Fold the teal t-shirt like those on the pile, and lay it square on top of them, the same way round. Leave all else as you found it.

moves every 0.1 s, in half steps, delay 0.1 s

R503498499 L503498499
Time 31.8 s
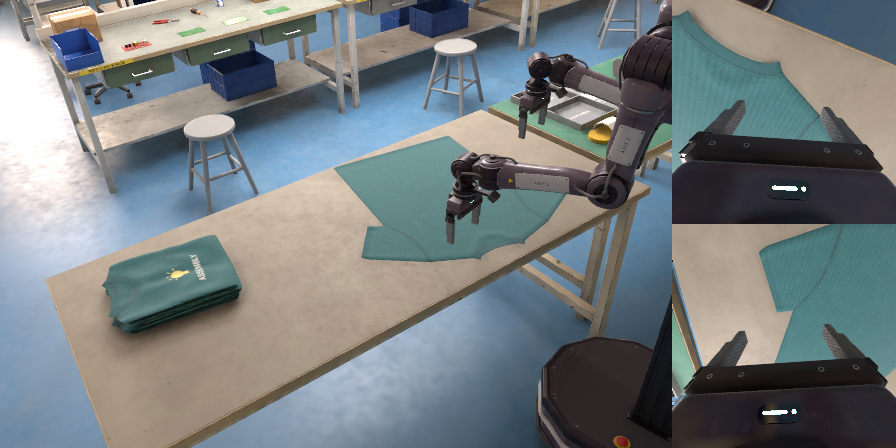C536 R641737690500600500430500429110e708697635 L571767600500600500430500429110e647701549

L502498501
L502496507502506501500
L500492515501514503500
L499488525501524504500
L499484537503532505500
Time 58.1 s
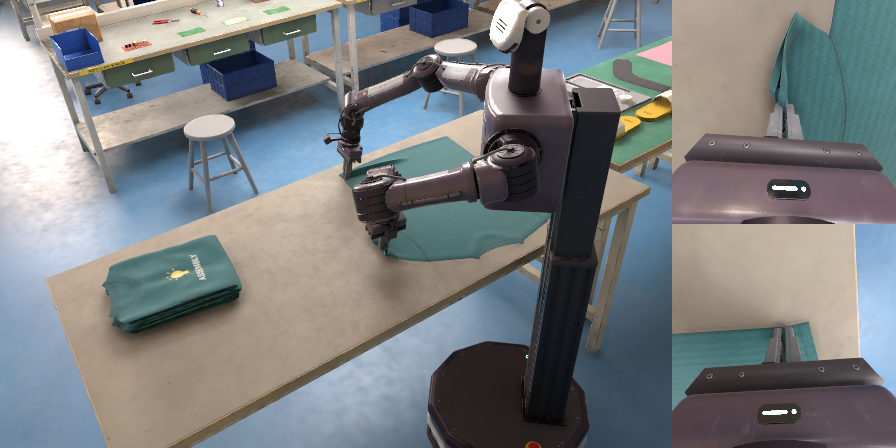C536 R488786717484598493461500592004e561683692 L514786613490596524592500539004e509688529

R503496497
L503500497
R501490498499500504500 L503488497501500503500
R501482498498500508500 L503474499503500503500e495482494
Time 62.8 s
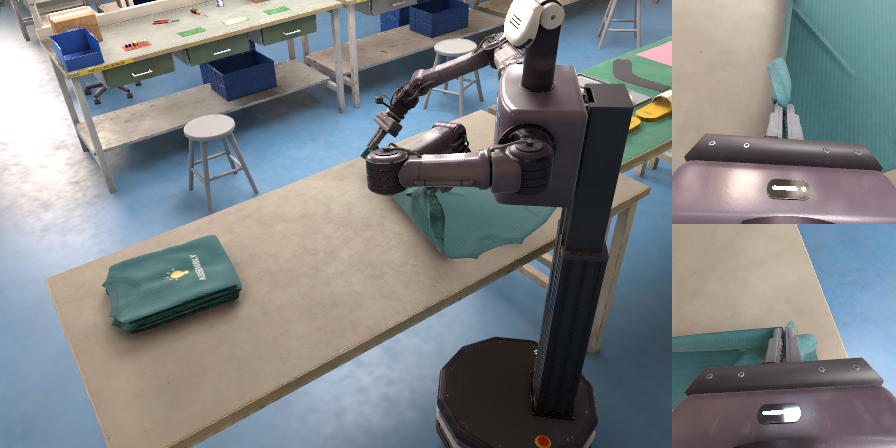C536 R510763727436572473462500592004e617677713 L551749629478582553592500538004e516676538

R476496482 L474498482 B488490499
R474496482 L474498482 B488489500
R472498481 L474498482 B488489500
R470498480500498500500 L472498481500498500500 B488489500
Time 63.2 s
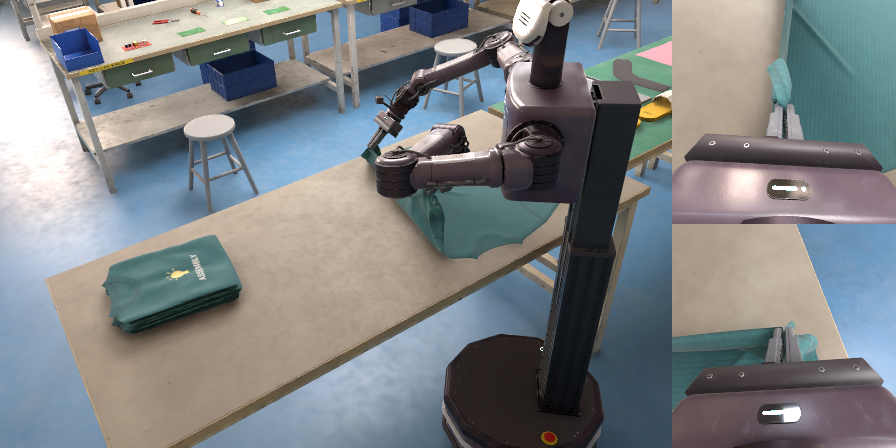C536 R510763727435571473462500592004e619677717 L551749629478582553592500538004e522675534

R470498480 L472500481 B487489499
R472496481 L472500481 B488489499
R474496482 L474498482 B488489499
R474498482 L474498482 B488489500
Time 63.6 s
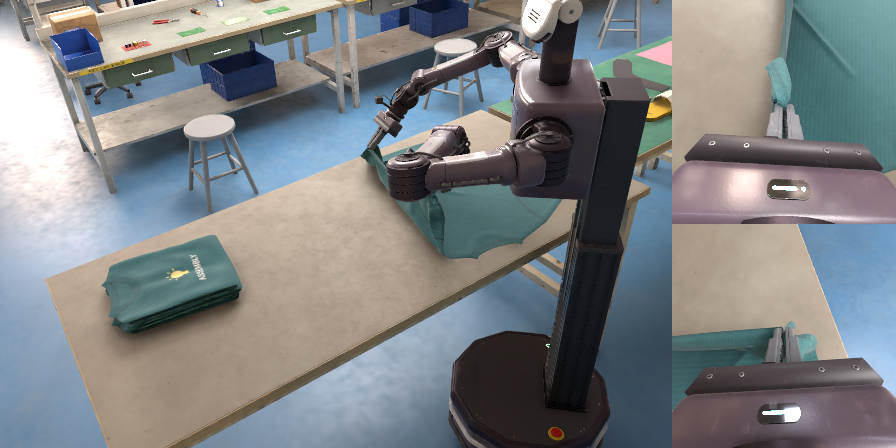C536 R510763727436571473461500592004e620678720 L551749629478582553592500539004e528675529

R476498482 L476498484 B489490500
R476496482 L476498484 B490491500
R478498485 L476500484 B490491499
R478498485 L478500485 B490491499
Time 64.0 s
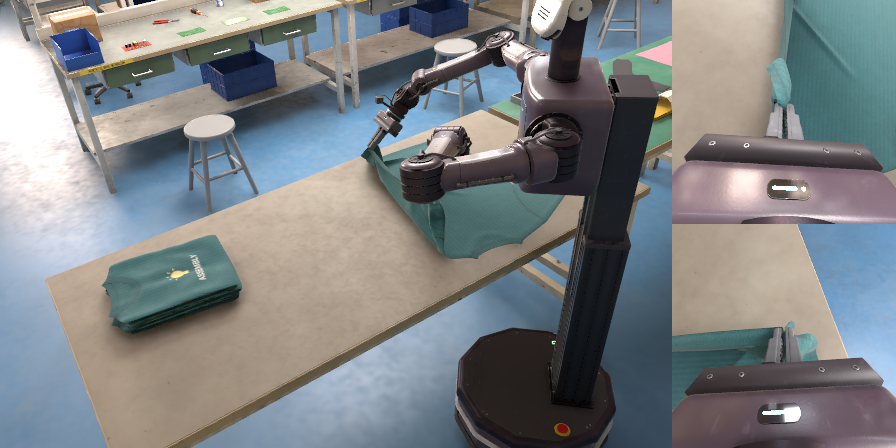C536 R510763727436571473461500592004e622679722 L551749629478582553592500539004e535675526

R483498486 L483498486 B491492500
R485498487 L485498487 B493493500
R485498489 L485498487 B494494500
R486498490 L486498490 B494495500
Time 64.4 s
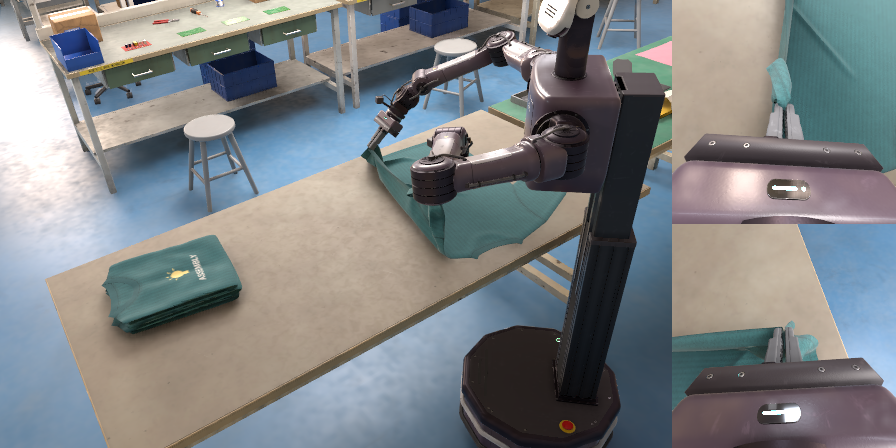C536 R511763727436571473461500592004e623680724 L552749629478582553592500539004e540675524

R488496490 L490498491 B495496500
R494496492 L494498492 B496497499
R495496494 L495500494 B497497499
L497500497
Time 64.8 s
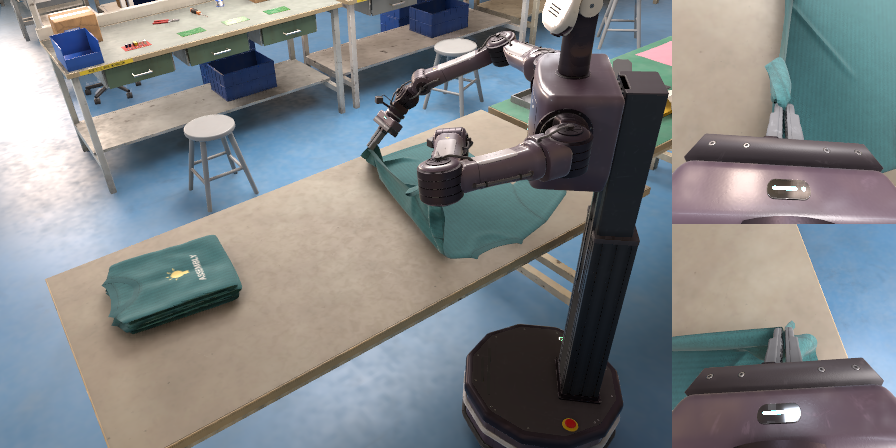C536 R511763727436572473462500592004e623680725 L552749629478582553592500538004e544674522

hold
hold
hold
hold
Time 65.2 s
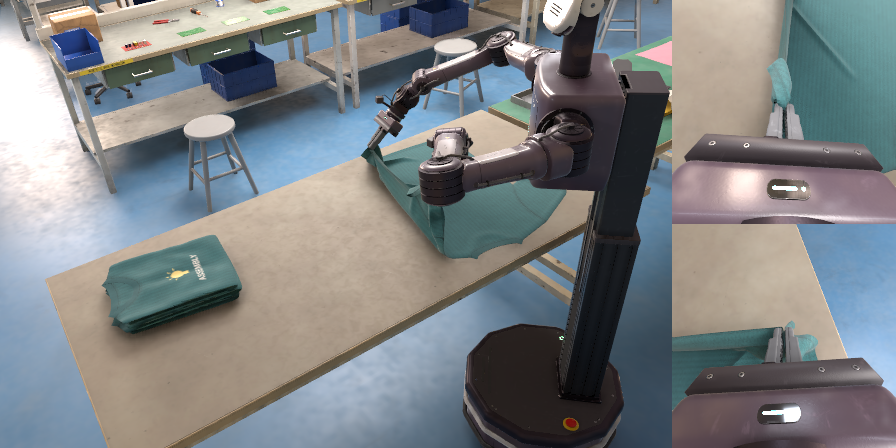C536 R511763727436571473462500592004e623680725 L551749629478582553592500538004e544674522

hold
hold
hold
R511498499504500495500 L516498503
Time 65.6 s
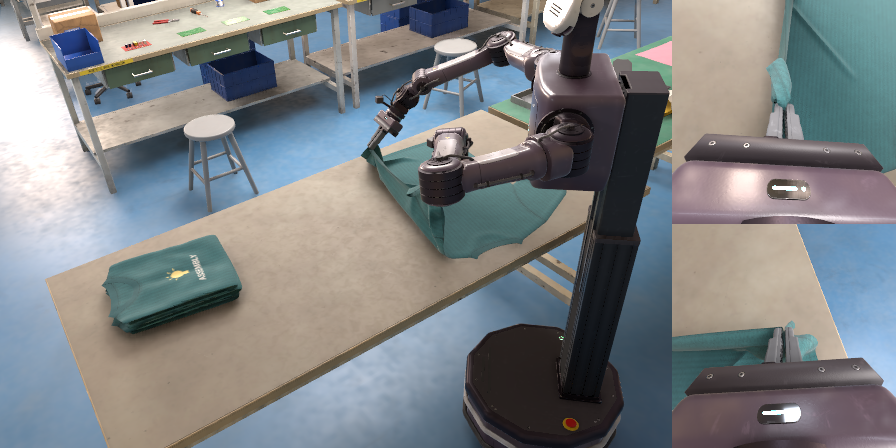C536 R511763727435571473462500592004e623680725 L552749629478582553592500538004e544674523

R520498502505500491500 L531498508502500501500
R529496507501500498500 L546500514501500503500
R534500511497500510500 L555504519501500503500
R538504514493498515500 L560510523
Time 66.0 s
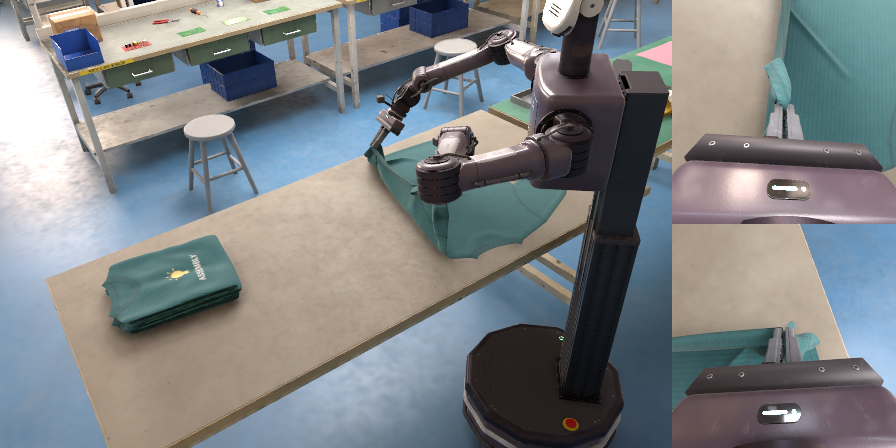C536 R514763728438574474462500592004e625679726 L557749631478581554592500538004e543675527

R538508514493498515500 L562516521
R538510512495500515500 L561522521
R536512511495500517500 L559526520498500499500
R534516511493500517500 L557530520496500499500
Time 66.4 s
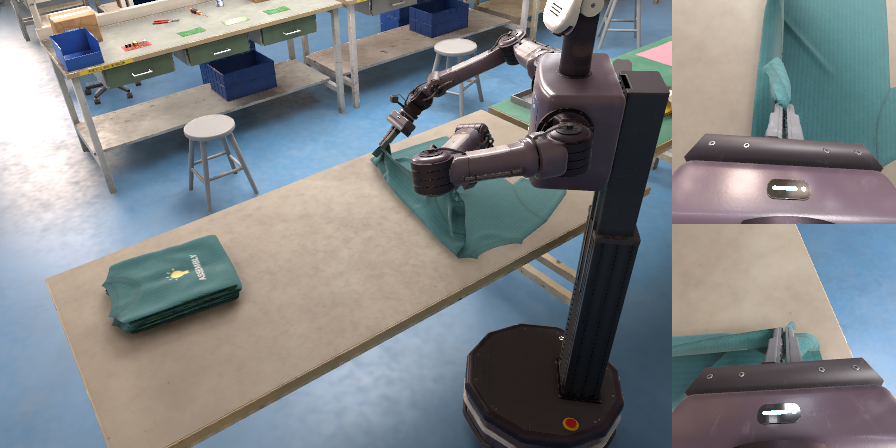C536 R523765732429564470461500592004e636681727 L572754637477581554592500538004e541681544

R532520510493500517500 L553536518494500498500
R530522511493500515500 L547540517495500496500
R527524508495500515500 L541542515495500496500
R522524505495500515500 L534542511492500498500
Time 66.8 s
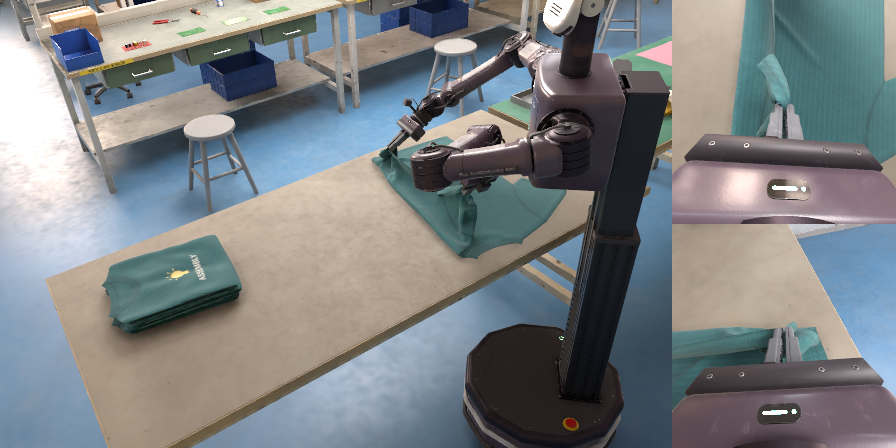C536 R529770735423555467461500592004e639683727 L581761642479584551592500538004e543686554

R518522503494500513500 L527542506492500498500
R512518502 L520534504494500498500
R508514500 L514524502496500499500e508506521
L508512500e504500514
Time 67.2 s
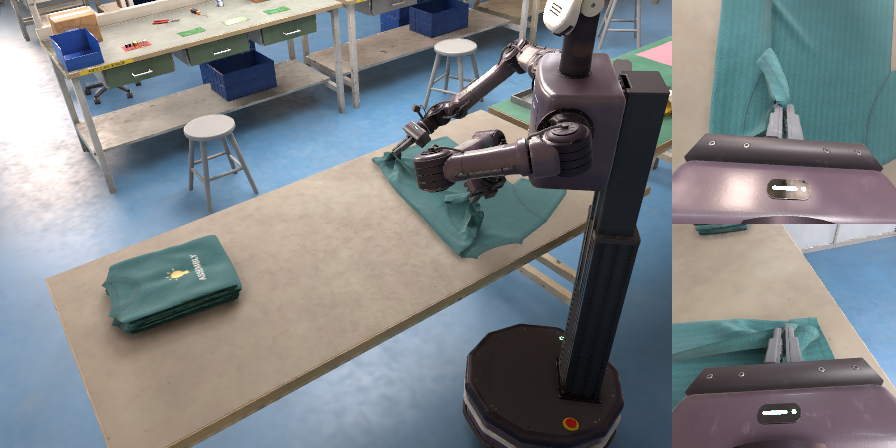C536 R533775736419547465461500592004e638688726 L587770644480587546592500538004e546692562

R503500497
hold
hold
hold
hold
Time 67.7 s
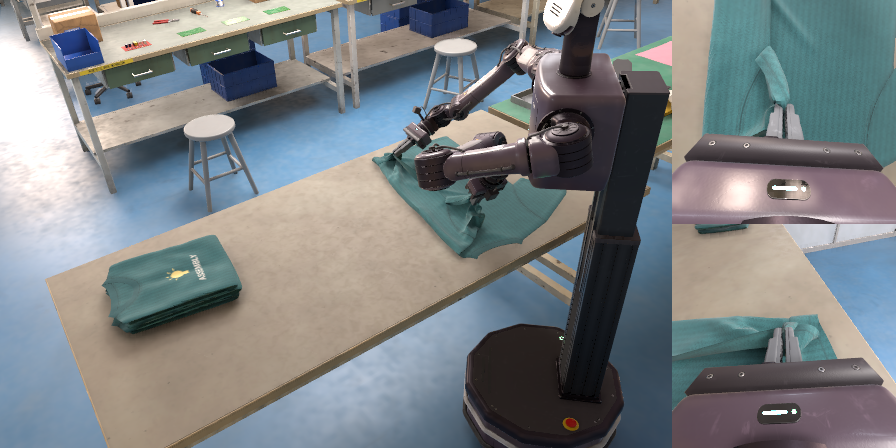C536 R533776736419547466461500592004e637688726 L588772644481587546592500538004e546692564

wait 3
R497482495501500503500
R490468493499500504500
R480460490498500506500
R469458484498500506500
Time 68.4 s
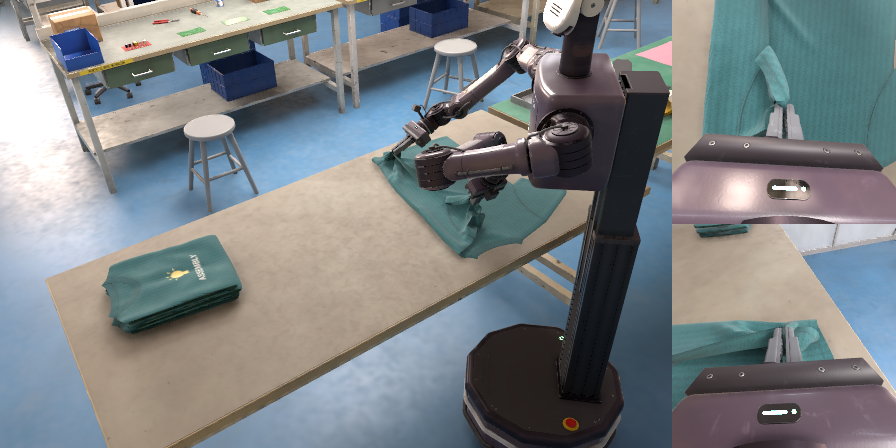C536 R532773736418546466461500592004e638687727 L588772644481587546592500538004e546692564

R458456479498500506500
R449458476498500508500
R441466473497500510500
R441476473497500510500
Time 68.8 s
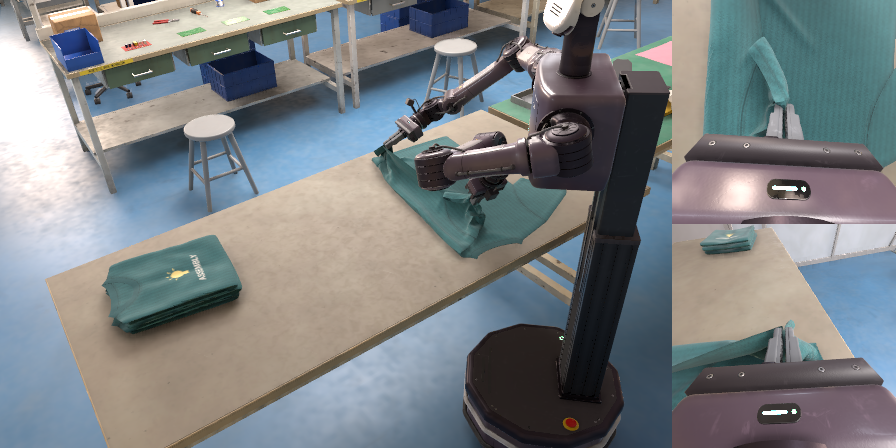C536 R523764732416541465461500592004e637686727 L588772644481587546592500538004e546692564

R447484475496500511500
R460492481496502513500
R484500491493502515500
R510506501493500517500
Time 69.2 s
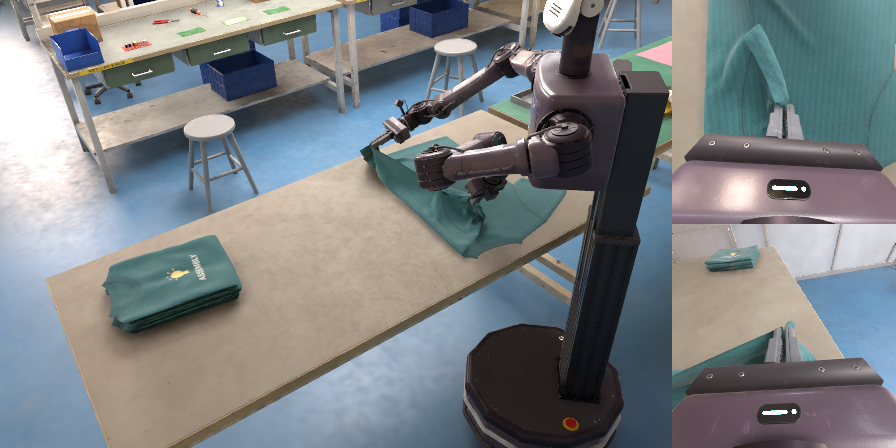C536 R511761727413533463461500592004e630691725 L588772644481587546592500539004e546692564

R527514508493500517500
R532518510495500517500
R534522511494500519500
R534526511492500519500
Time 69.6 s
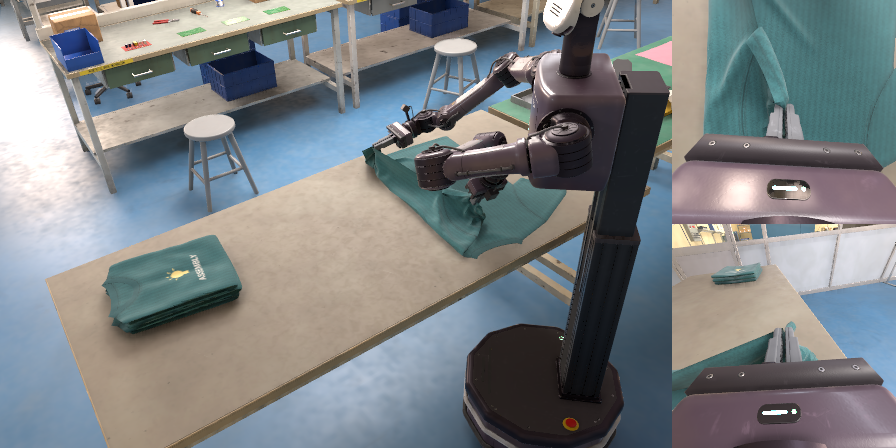C536 R515764729410521462461500592004e630698722 L588772644481587546592500538004e546692564

R529526509493500515500
R524522505496500513500
R516512501
hold
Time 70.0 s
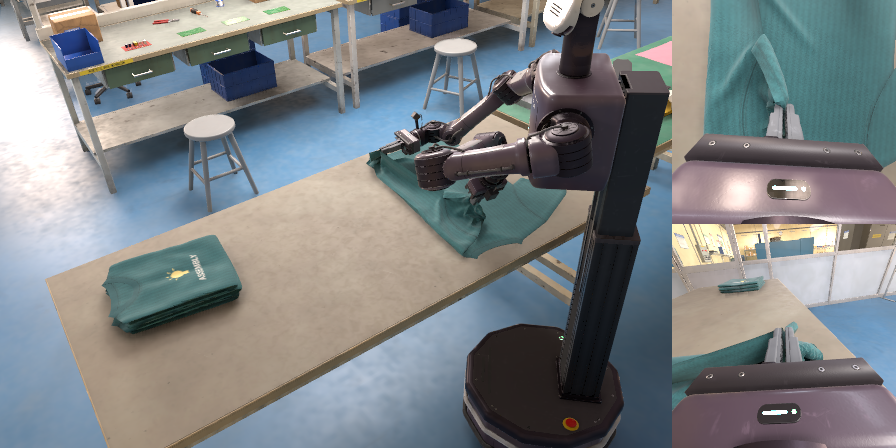C536 R521770731408508461461500592004e628712716 L588772644481587546592500538004e546692564

R501496498
hold
hold
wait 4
R506498500 L508514500493500496500
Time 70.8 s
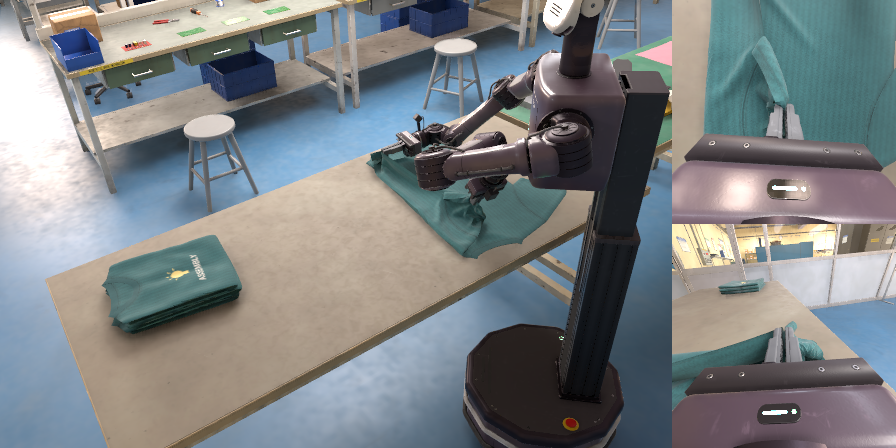C536 R522771732408507461461500592004e628713715 L588772644481587546592500539004e546692564

R509500505 L514528502487500494500
R511504505 L515532505490500497500
R511504505 L514530502494500498500
L507518498
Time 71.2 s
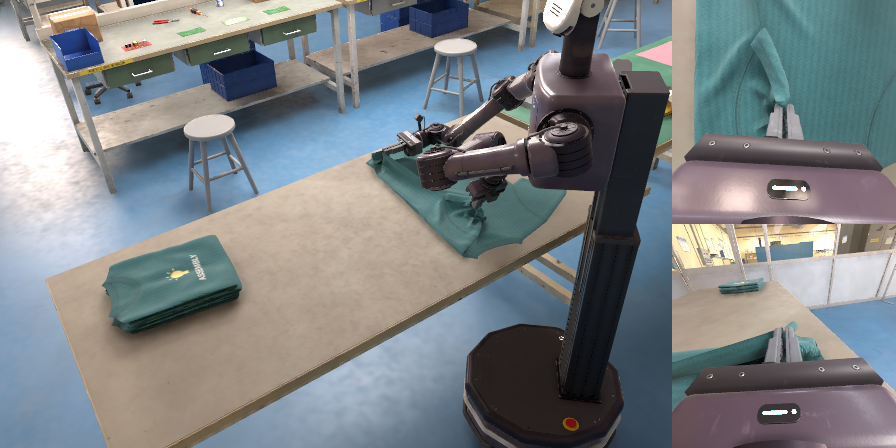C536 R523772733408507461461500592004e628715714 L591778646483590540592500538004e549695568

R503496497500500500500 L503504497
hold
hold
hold
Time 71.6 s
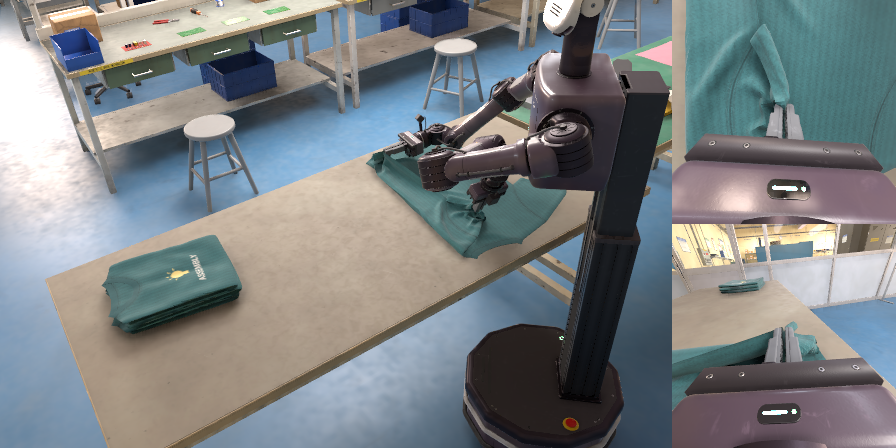C536 R524772733408507461461500592004e628715714 L591779645484591539592500538004e549695568

hold
hold
R499494497
hold
R501496496
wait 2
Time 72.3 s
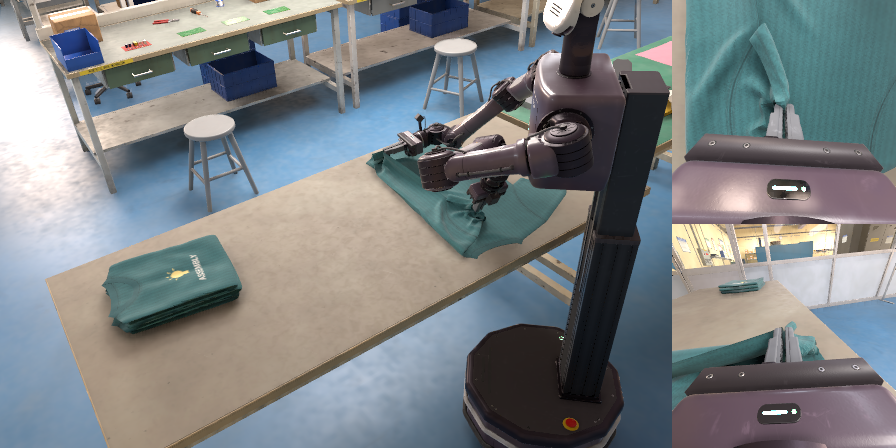C536 R523772733408507461461500592004e628715714 L591779645484591539592500539004e549695568

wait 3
R499496502500500500540 L501498498500500500540
R500496506500500500540e483512486 L503498499500500500540
R505496506500500500540e486510490 L510498501498500499540
R510498501500500500540 L520494504496500499540
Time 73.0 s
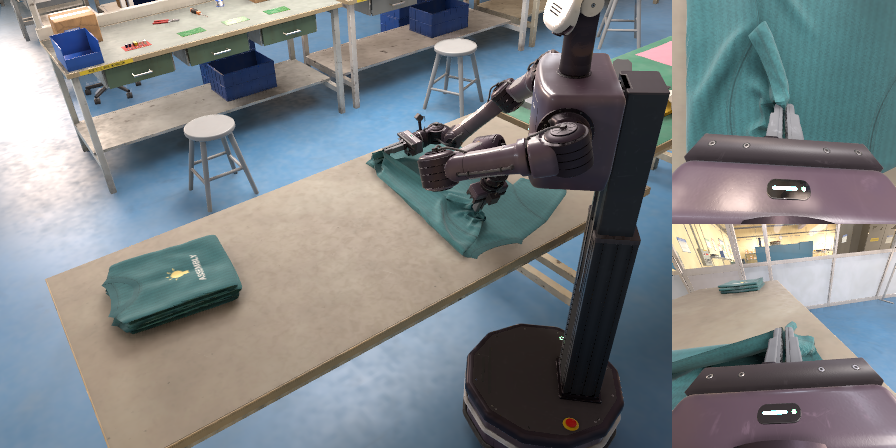C536 R523772735408507461461500592004e627715713 L591779646484591539592500539008e549695568

R522496505501500498540 L525486508494500498535
R532496510501500496527 L528480511492500498500
R541492515504500495500 L522470509490500497500
R550490515504500493500 L510456507492500498500
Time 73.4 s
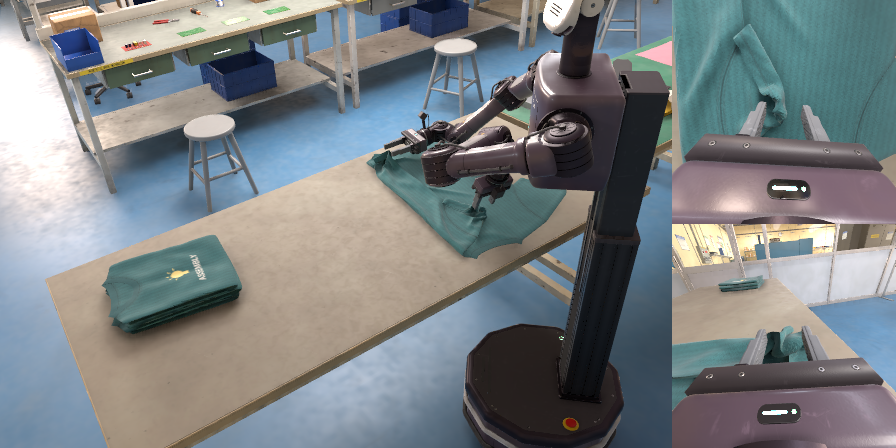C536 R528772737408509461461500592050e629714714 L596776648486593534592500538050e552696574

R553482517506500487500 L496448511e499454523
R550474515508500481500 L485444514e492426520
R541458517512500476500 L472442515502498501500e486424506
R534448513513500471500 L462442515506500502500e483448486
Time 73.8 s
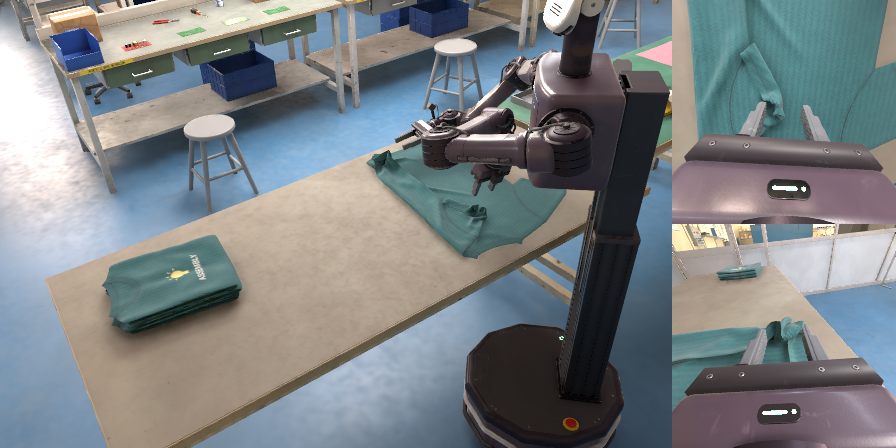C536 R540767742410524463462500592050e641694725 L593763652486594533592500539050e551682579

R527438508511500470500 L452448512511500504500e480466469
R519438500511498472500 L451454510513500506500
R510458495508498481500 L469472505
R506484495 L491492501
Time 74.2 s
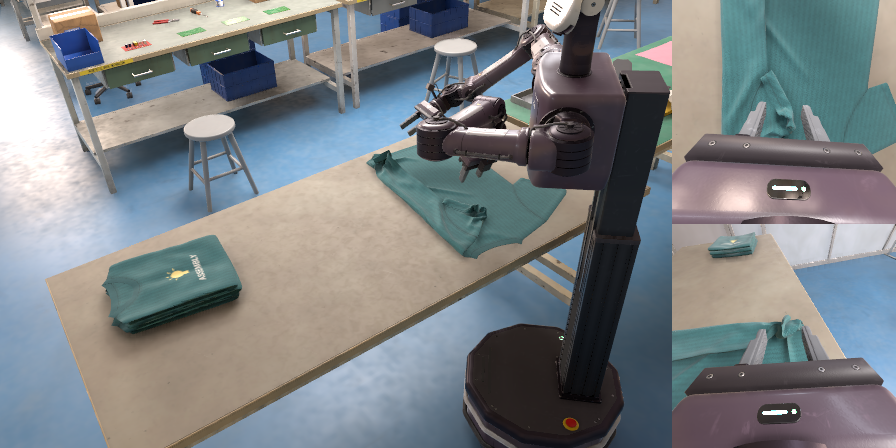C536 R543755743416542465462499592050e651678727 L584754654484591539592500539050e548677574

hold
hold
hold
L502498494
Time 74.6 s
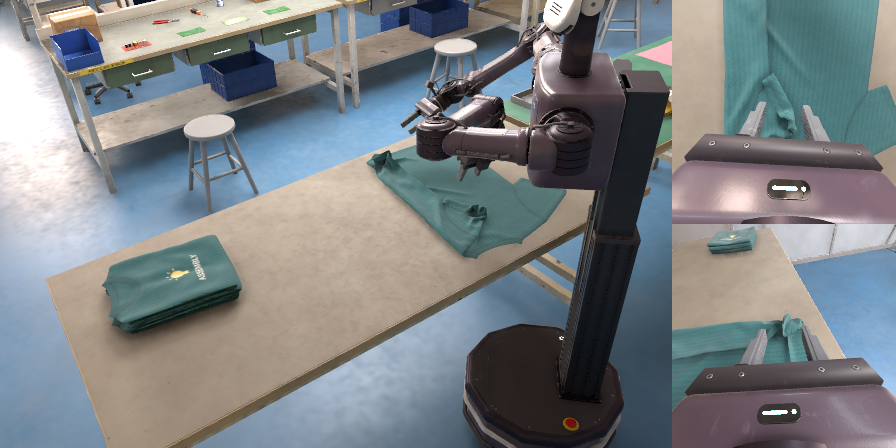C536 R544755744417544465461500592050e653676727 L584754655484591539592500539050e547676573

hold
R501498496 L502498494
hold
hold
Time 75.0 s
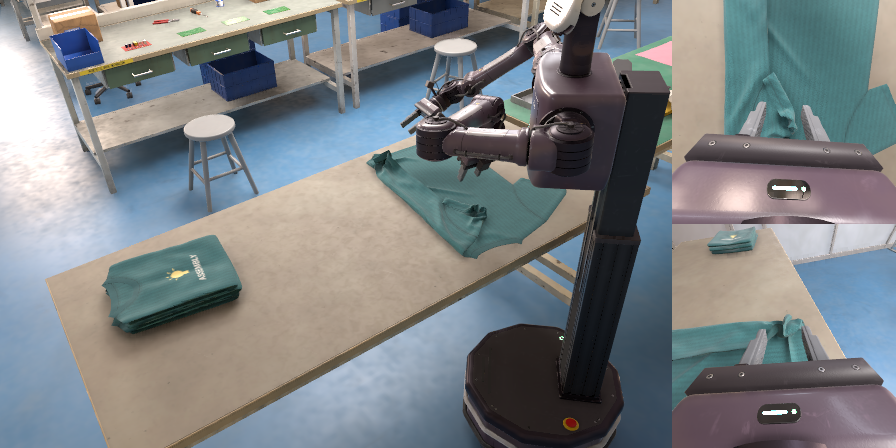C536 R544755743417544465461500592050e653676727 L584754654483591539592500539050e547676573

hold
R494500494502500494500
R484502491506500487500
R478504489508500481500
R476506488508500480500
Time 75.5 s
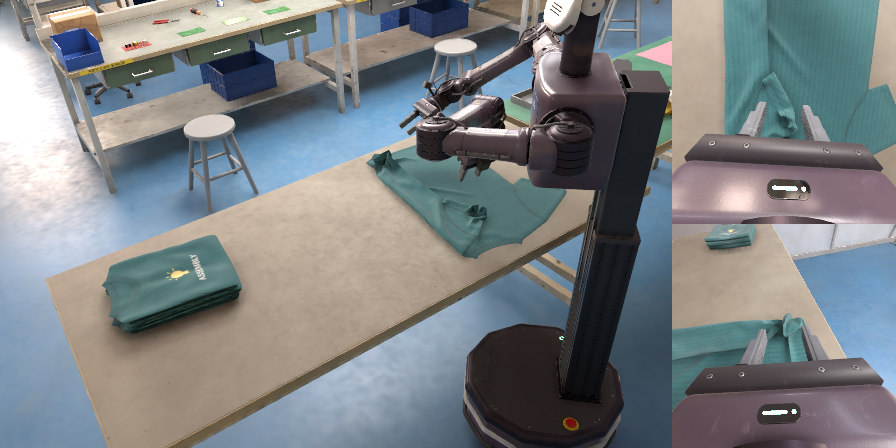C536 R542756742419548466461500592050e652676727 L584754654483591539592500539050e547676573

R473508487509500478500
R471508487512500474500
R471508487513500473500
R469506486511500472500
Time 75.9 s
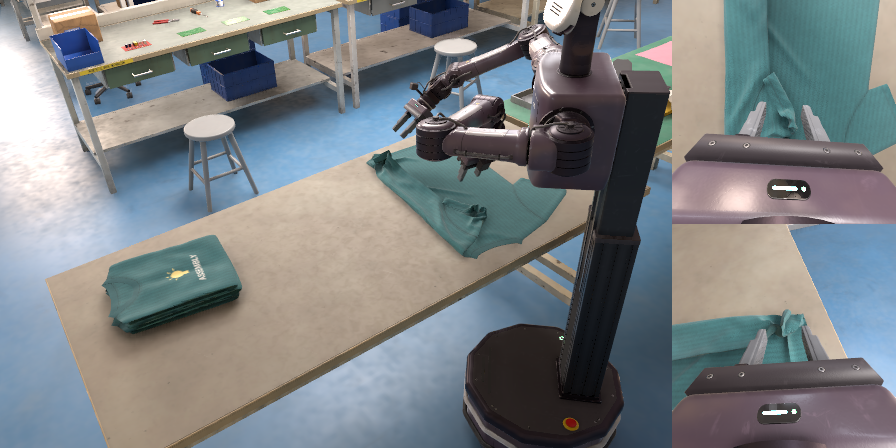C536 R536758740429563470461500592050e647677727 L584754654483591539592500539050e547676573

R469506484511500472500
R471506485513500473500
R474506488512500474500
R476504488509500478500
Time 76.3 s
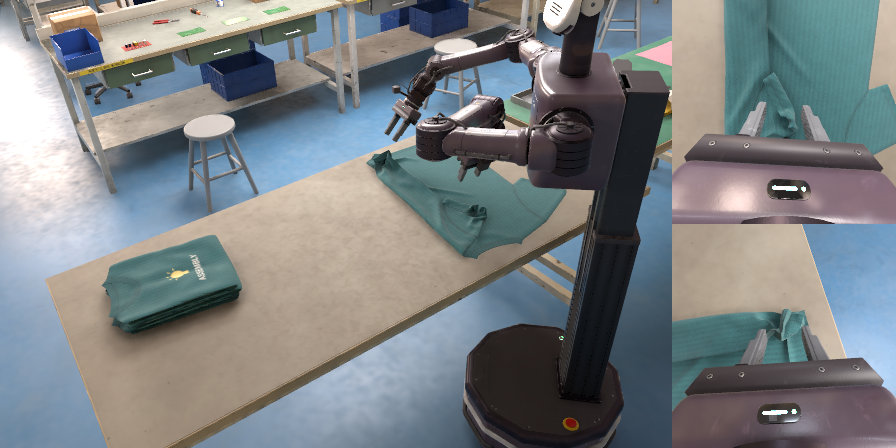C536 R529760738444579476461500592050e636680727 L584754654483591539592500539050e547676573

R480504490508500481500
R486502491507500485500
R494500494505500491500
hold
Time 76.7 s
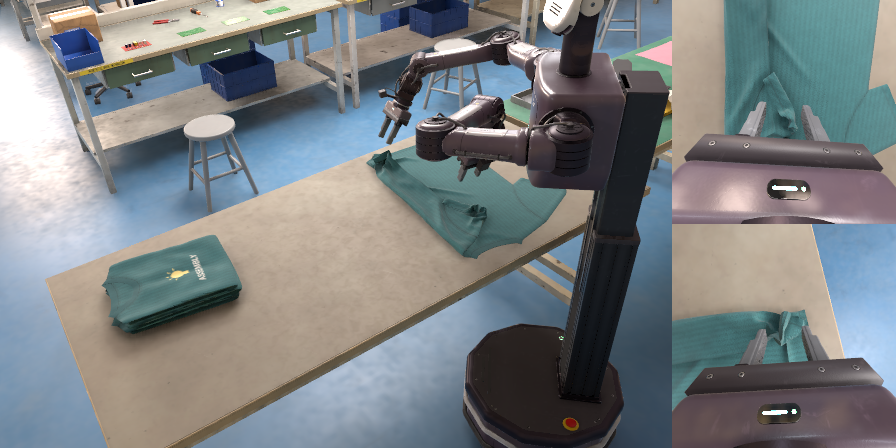C536 R524761736456588481461500592050e624680726 L584754654483591539592500539050e547676573

hold
hold
hold
R501498498
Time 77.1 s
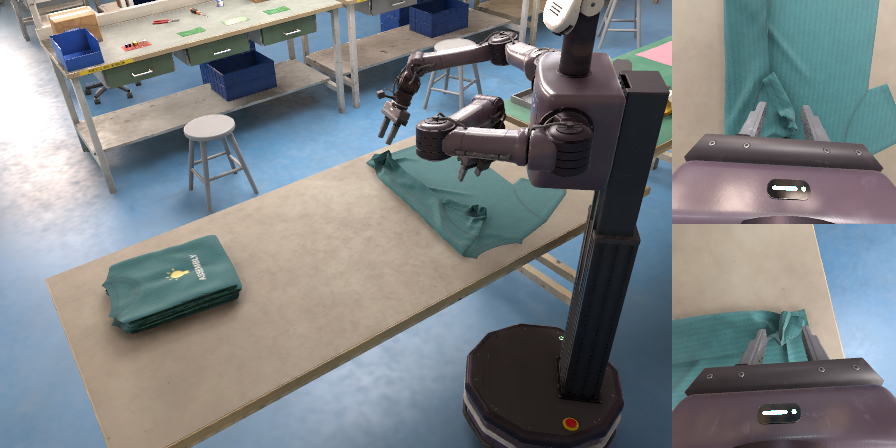C536 R524761736457588482461500592050e623680725 L584754654483591539592500539050e547676573

hold
R503498499
hold
hold
hold
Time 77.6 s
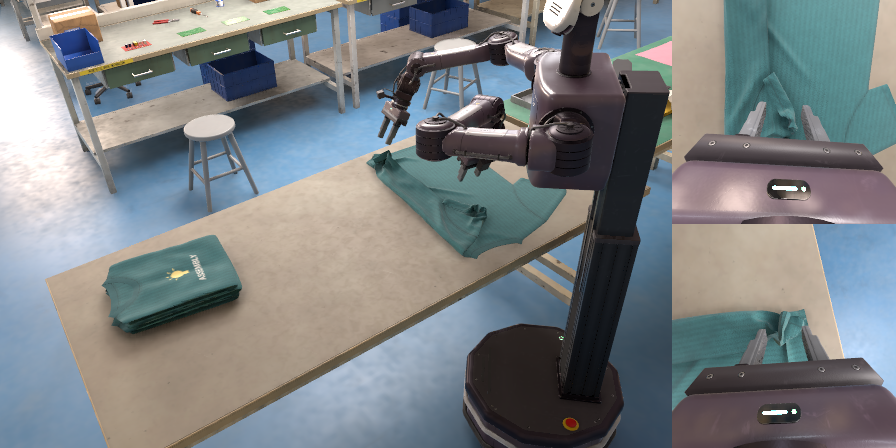C536 R524761736457588482461500592050e623680725 L584754654483591539592500539050e547676573

R495510496500500500484
R487522494501500498500
R481532492501500496500
R480536492
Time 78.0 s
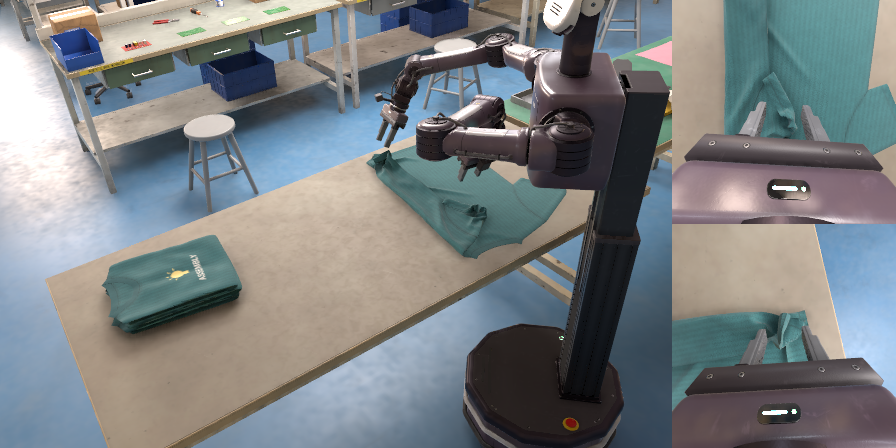C536 R522765736458589482461500592050e621681725 L584754654483591539592500539050e547676573

R481534492503500499500
R487528494503500497500
R491520495
R494516494
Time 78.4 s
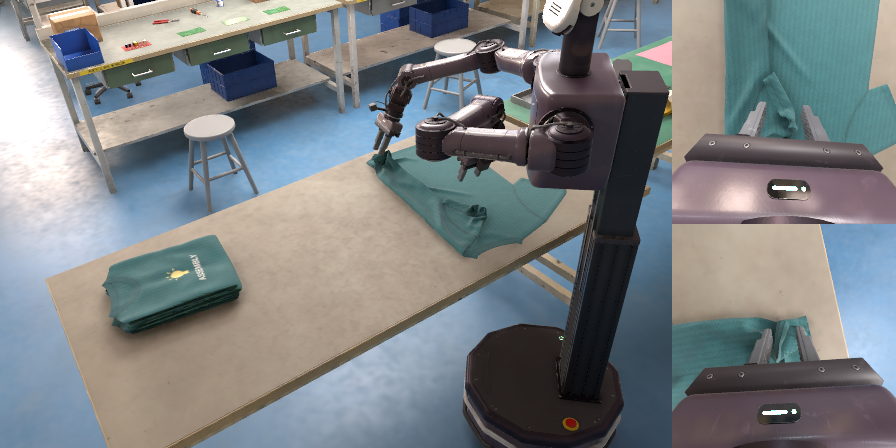C536 R518773735460590483461500592034e613684722 L584754654483591539592500539050e547676573

R494516494
R494520494501502498500
R494518494
R495514494503500499500
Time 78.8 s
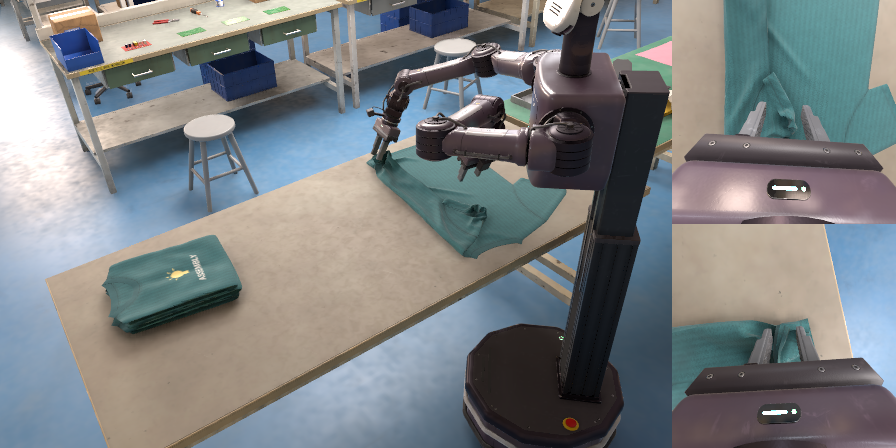C536 R516777734461590483461500592034e610686720 L584754654483591539592500539050e547676573

R499508497
hold
hold
R503496497
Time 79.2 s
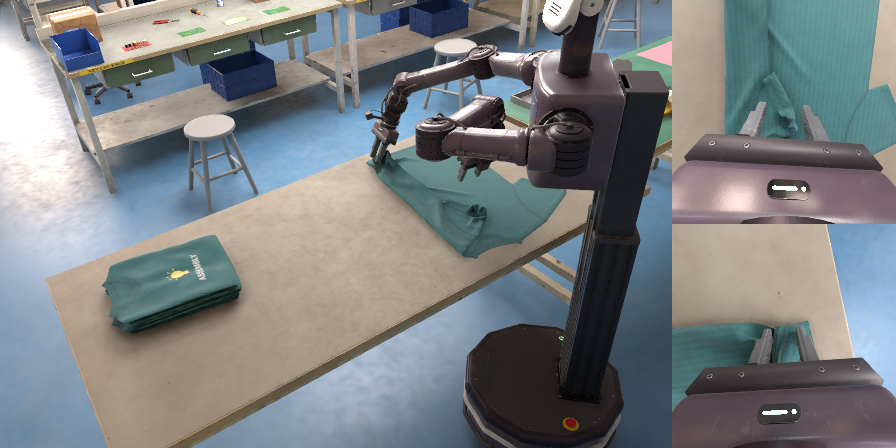C536 R515779734461591484461500592034e608687718 L584754654483591539592500539050e547676573

hold
hold
R503498497500500500466
hold
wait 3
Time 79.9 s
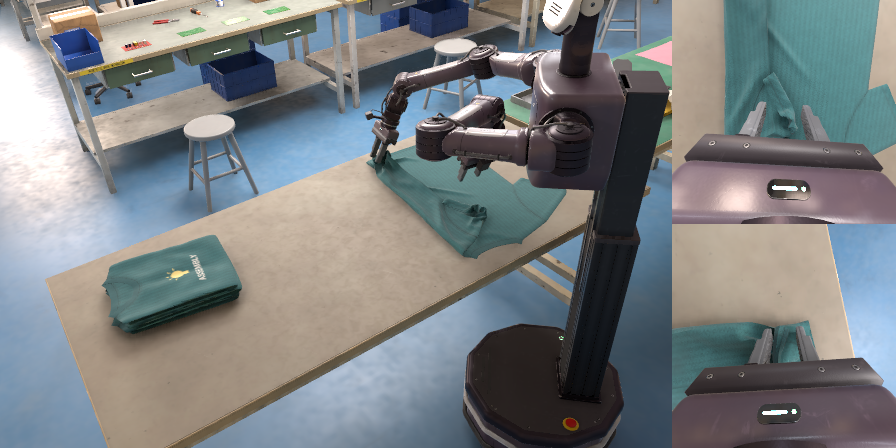C536 R515779734461591484461500592027e608687718 L584754654483591539592500539050e547676573

hold
hold
hold
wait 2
R500488500499506504500
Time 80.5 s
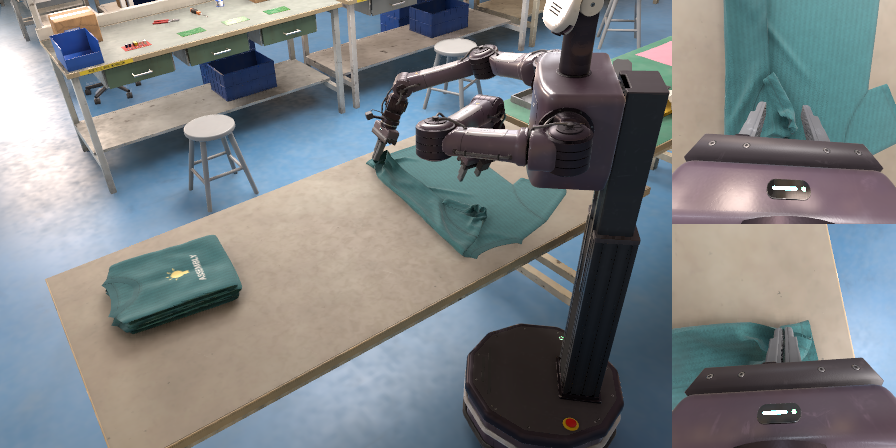C536 R515779734461591484461500592003e608687718 L584754654483591539592500539050e547676573

R498478506498512508500
R500468515496520511500
R500462521496526513500
R502460528496528513500
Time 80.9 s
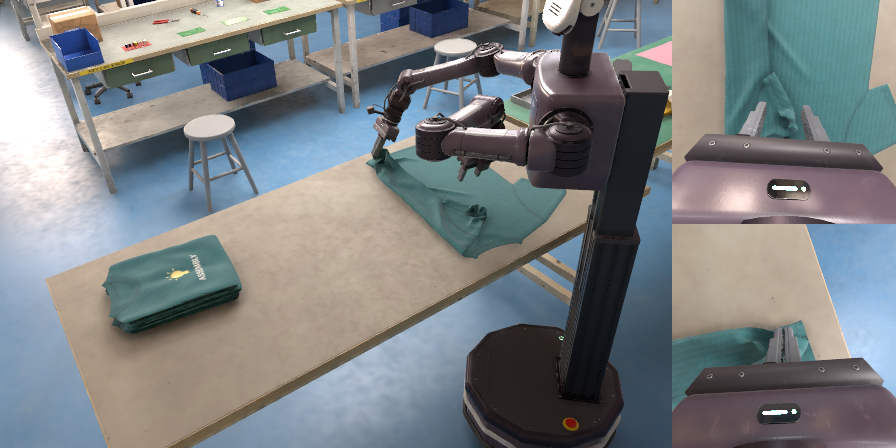C536 R514774736454588487472500596003e612687721 L584754654484591539592500539050e547676573

R505464533498530514500
R506470535498532514500
R506474535500532515500
R506482533500532515500
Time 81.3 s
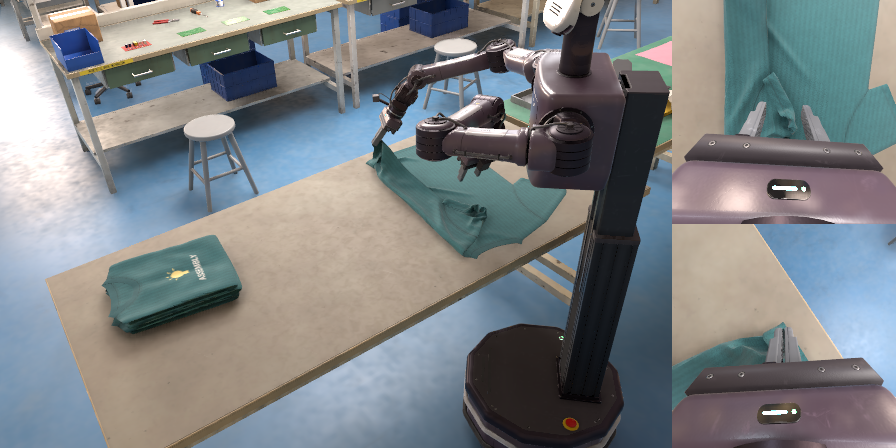C536 R515767744443582497495500600003e622686724 L584754654483591539592500539050e547676573

R510490530502532515500
R510498522502528515500
R510502516502524513500
R508500509502514507500
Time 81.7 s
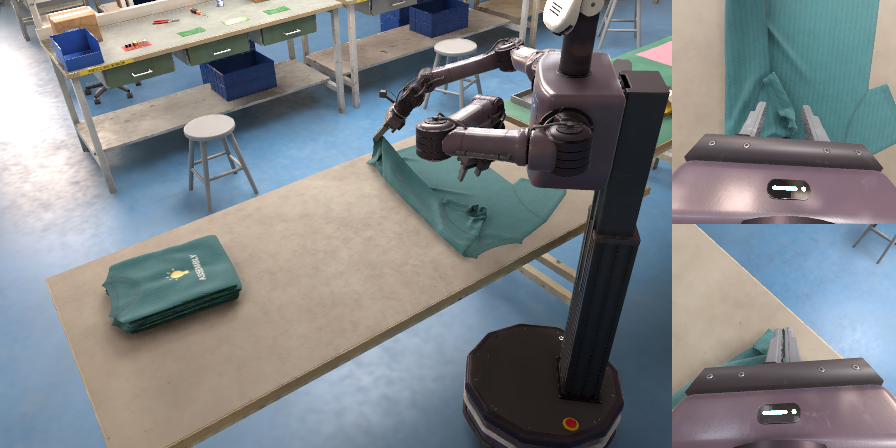C536 R517766751436576511517500598003e630686726 L584754654483591539592500539050e547676573

R504498501501504503500
hold
R503498497
hold
hold
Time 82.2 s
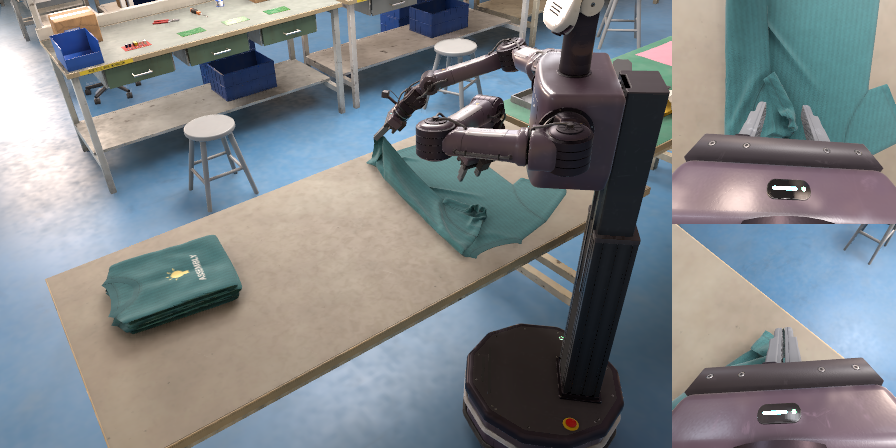C536 R517766751435574514521500598003e631686726 L584754654483591539592500539050e547676573

hold
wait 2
R510504503500514500500
R518512510500528500500
R524518512500532500500
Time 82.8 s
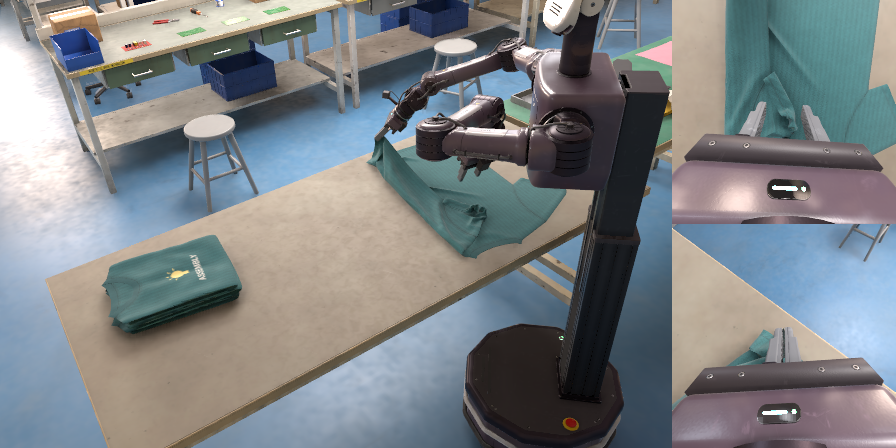C536 R519768753437575520531500595003e632686726 L584754654483591539592500539050e547676573

R527522513502532501500
R529526513501532498500
R529528515499532497500
R526528512497532497500
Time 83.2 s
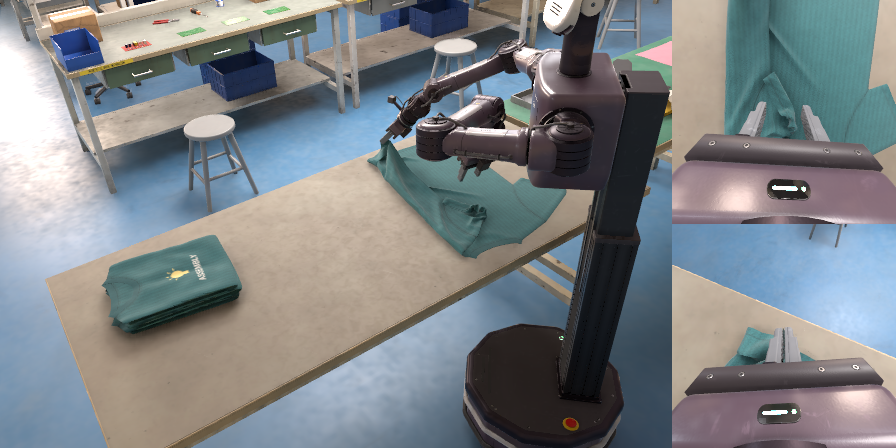C536 R524773756443575533550500586003e633687726 L584754654483591539592500539050e547676573

R524526512497532495500
R520524508497528495500
R516520503499524497500
R510510501501514498500
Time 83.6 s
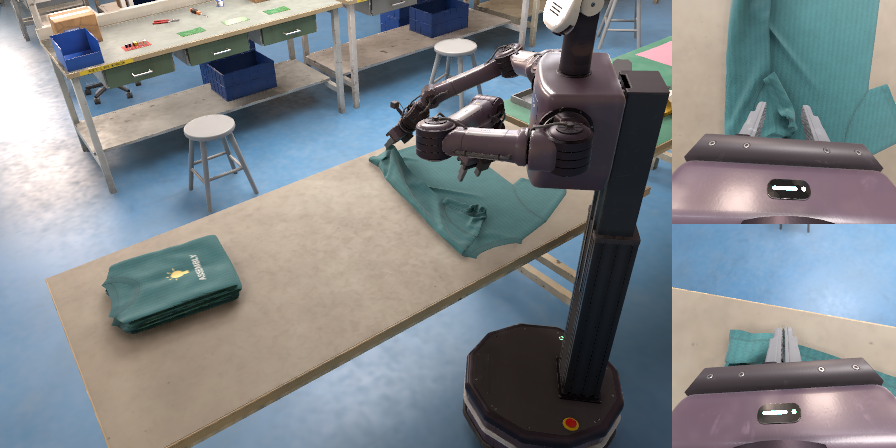C536 R528779758453577543568500573003e630690725 L584754654483591539592500539050e547676573

hold
hold
R503496499
hold
hold
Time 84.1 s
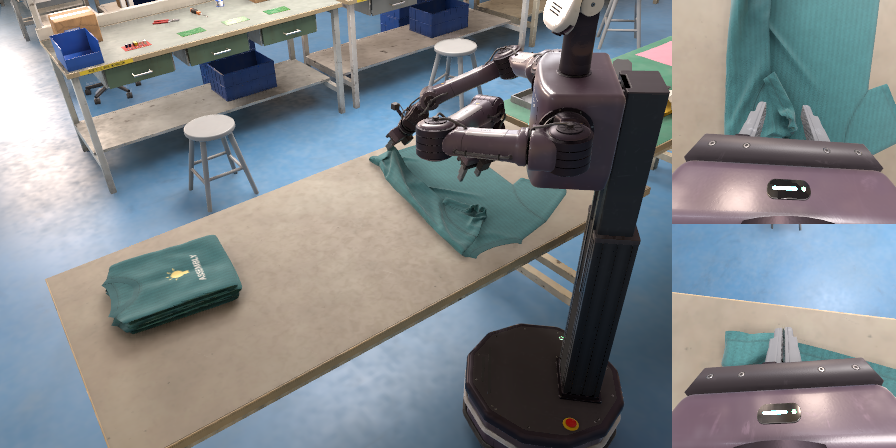C536 R529780759456578545571499571003e629691725 L584754654483591539592500539050e547676573

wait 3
R503498499500500500533
hold
hold
R504494499
R510486501
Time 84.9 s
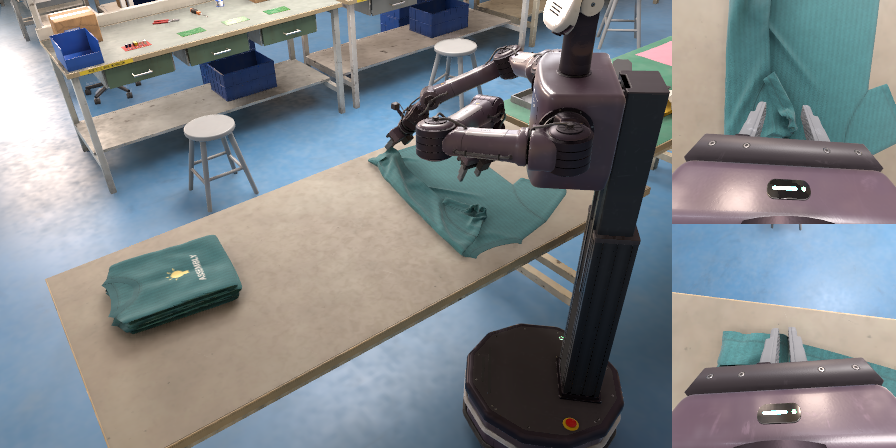C536 R529780759456578545571499571020e629691725 L584754654483591539592500539050e547676573

R514476502
R517460499498500499500
R521446494497500497500
R526436485495500496500
